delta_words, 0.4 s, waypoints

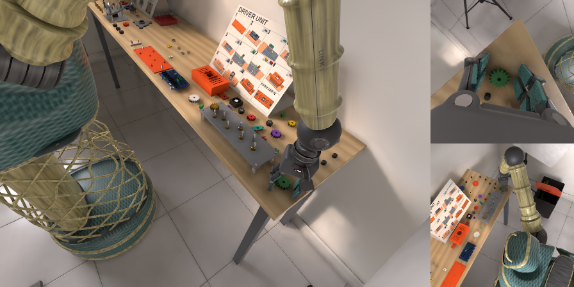R 242 543 321, 0 100 0, -94 0 33, 61. Base. Camera 568, 5 75 66, 100 -7 0

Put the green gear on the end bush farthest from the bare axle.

R down 2 ccw 1 close 40 B500500500
